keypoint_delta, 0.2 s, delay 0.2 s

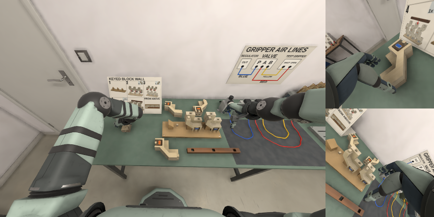R 309 413 306, 0 100 0, 4 0 100, 77, tips 12 -7 104, 18 81 107, 3 85 105, -10 85 102. L -276 649 434, 0 96 29, 100 0 0, 80, tips 12 7 104, 18 -85 105, 3 -85 105, -11 -86 102. Base. Camera 727, 0 75 67, 100 0 0

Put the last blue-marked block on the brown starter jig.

R500500500t500500501i500504499m500499500r500501499 L503516506494501500503499500t500500500i500500500m500500500r500499500 B500500500
